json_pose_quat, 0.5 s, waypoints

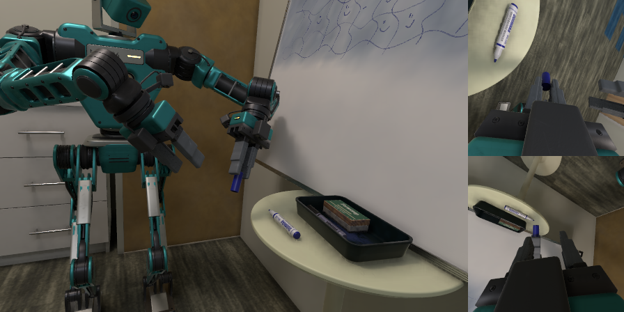R 525 121 752, -13 68 -72, -76 -53 -37, 50. L 509 245 722, 38 -38 -84, 17 -87 46, 17. Camera 1036 2 891, -89 39 -23, 38 92 7
{"right": {"position": [0.525, 0.121, 0.752], "rotation": [0.309, -0.849, 0.371, 0.214], "gripper": 0.050}, "left": {"position": [0.509, 0.245, 0.722], "rotation": [0.221, 0.952, 0.127, 0.169], "gripper": 0.017}}

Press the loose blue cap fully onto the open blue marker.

{"right": {"position": [0.536, 0.143, 0.741], "rotation": [0.363, -0.787, 0.432, 0.248]}, "left": {"position": [0.517, 0.195, 0.734], "rotation": [0.303, 0.916, 0.122, 0.232], "gripper": 0.000}}
